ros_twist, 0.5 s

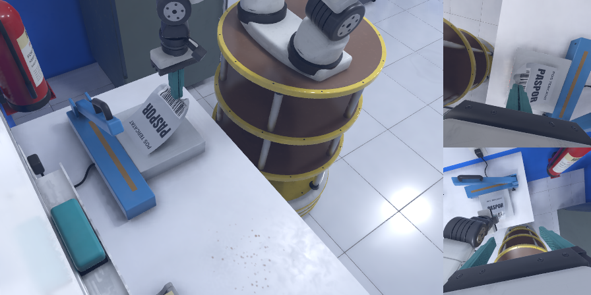R 511 -49 449, 0 0 -100, 0 -100 0, 110. L 545 80 154, 0 0 -100, 100 0 0, 1. Camera 910 729 856, -40 -48 -78, -82 57 7

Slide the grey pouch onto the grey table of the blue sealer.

right_twist: {linear: {x: 0.000, y: 0.000, z: 0.000}, angular: {x: 0.00, y: 0.00, z: 0.00}}
right_gripper: {position: 0.110}
left_twist: {linear: {x: -0.081, y: 0.000, z: -0.117}, angular: {x: 0.00, y: 0.00, z: 0.00}}
left_gripper: {position: 0.000}
